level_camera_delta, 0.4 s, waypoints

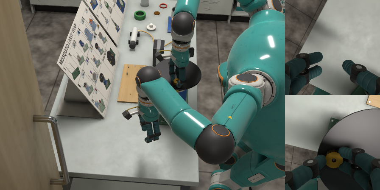R 130 925 1034, 0 100 0, -23 0 97, 16, tips 0 -17 145, 12 17 146, -12 16 146. L 24 990 851, 0 100 0, -40 0 92, 30, tips 0 24 145, 12 -23 146, -12 -23 146. Base. Camera 1140, 1 69 72, 100 -1 0

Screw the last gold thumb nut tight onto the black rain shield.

R500498500500512500485t500510496i500492497m500492497 L500500500500500500501t500500500i500500500m500500500 B500500500
